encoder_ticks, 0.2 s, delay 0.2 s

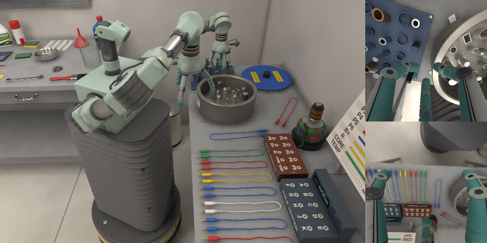R joints 127 12 -80 87 -105 138 122, 383 -8 1162, 0 0 -100, 0 100 0, 142, tips 0 -82 147, 71 41 147, -71 41 147. L joints 14 96 13 110 -134 147 -54, 307 508 1002, 1 -1 -100, 95 -30 1, 33, tips 0 25 147, 22 -12 146, -21 -12 147. Torso joints 251. Base. Camera 754 -776 1707, -37 69 -63, 89 45 -2
3492,2188,1143,3034,850,3613,3432,142,0,-82,147,71,41,147,-71,41,147,2209,3138,2191,3299,524,3721,1435,33,0,25,147,22,-12,146,-21,-12,147,251,0,0,2048

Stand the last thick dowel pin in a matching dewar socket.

3492,2189,1143,3036,850,3612,3434,142,0,-82,147,71,41,147,-71,41,147,2559,3147,1855,3313,482,3773,1369,33,0,25,147,22,-12,146,-21,-13,147,251,0,0,2048
